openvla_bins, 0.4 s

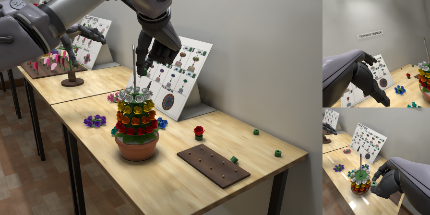R -38 -91 688, -34 80 49, 56 -24 79, 3, tips 14 33 124, 21 58 125, 5 44 63, -12 43 56, -28 40 51. L -237 -183 971, 65 75 15, -74 66 -12, 96, tips 15 12 123, 26 -105 124, 5 -106 125, -16 -106 122, -40 -102 103. Base. Camera 468, 0 -92 -39

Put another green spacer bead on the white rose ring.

125 64 148 128 128 128 0 129 129 128 128 128 128 128 129 127 128 128 128 128 129 128 128 128 128 128 128 128 255 128 128 128 128 128 128 128 128 128 128 128 128 128 128 128 128 128 128
